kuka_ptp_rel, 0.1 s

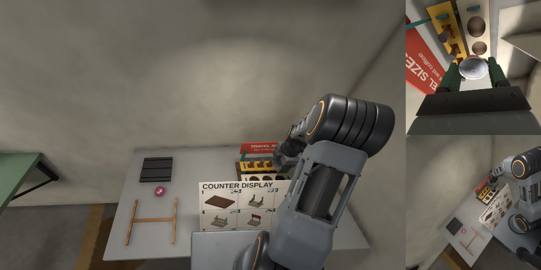R joints 27 32 113 4 34 60, 442 -190 964, 5 1 -100, -100 0 -5, 56. Torso joints 592. Base. Camera 19 164 1620, 68 -2 -73, -3 -100 0

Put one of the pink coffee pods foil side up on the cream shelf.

PTP_REL {A1 1.30, A2 2.89, A3 -1.08, A4 0.27, A5 -1.76, A6 -1.59}
GRIP(53.2)
